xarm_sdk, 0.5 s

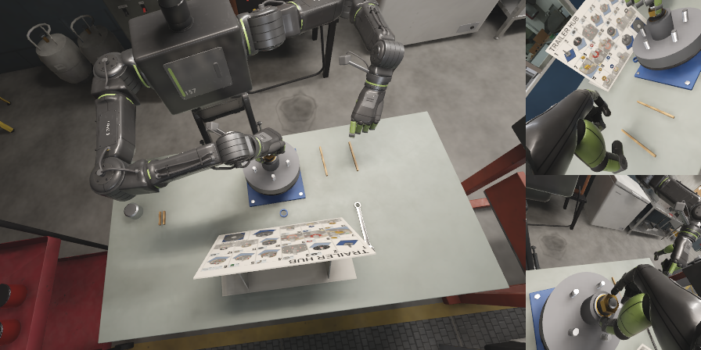R 327 117 1044, 1 2 -100, -53 85 1, 25, tips 15 19 124, 15 74 125, 6 43 74, -10 40 66, -21 39 59. L 321 406 1015, 0 1 -100, -76 65 0, 27, tips 16 -18 107, 16 -76 108, 7 -43 74, -10 -40 66, -21 -39 60. Base. Camera 714 67 1761, -41 2 -91, 29 95 -11
right.set_servo_cartesian([327.3, 117.1, 1044.4, 179.4, 0.9, -148.0])
right.set_gripper_position(219)
right.move_thumb(15.2, 19.0, 124.4)
right.move_index(14.9, 74.2, 125.2)
right.move_middle(6.5, 43.3, 73.8)
right.move_ring(-10.2, 40.4, 65.7)
right.move_little(-21.3, 39.4, 59.4)
left.set_servo_cartesian([321.0, 406.2, 1015.1, 179.8, 0.4, -130.2])
left.set_gripper_position(241)
left.move_thumb(15.7, -17.7, 106.8)
left.move_index(16.2, -76.3, 107.6)
left.move_middle(6.5, -43.4, 73.8)
left.move_ring(-9.8, -40.3, 65.6)
left.move_little(-21.4, -39.3, 60.0)
base.move(0.0, 0.0, 0.0)

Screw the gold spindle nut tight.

right.set_servo_cartesian([327.0, 118.2, 1044.8, 179.2, 0.7, -154.9])
right.set_gripper_position(81)
right.move_thumb(15.4, 30.7, 123.4)
right.move_index(16.1, 61.7, 124.3)
right.move_middle(6.4, 43.5, 73.8)
right.move_ring(-10.3, 40.4, 65.7)
right.move_little(-20.9, 39.5, 59.5)
left.set_servo_cartesian([320.7, 406.7, 1015.0, 179.9, 0.4, -130.2])
left.set_gripper_position(246)
left.move_thumb(15.6, -17.3, 107.1)
left.move_index(16.4, -76.8, 107.6)
left.move_middle(6.5, -43.5, 73.1)
left.move_ring(-9.8, -40.3, 65.8)
left.move_little(-21.2, -39.5, 59.6)
base.move(0.0, -0.1, 0.0)
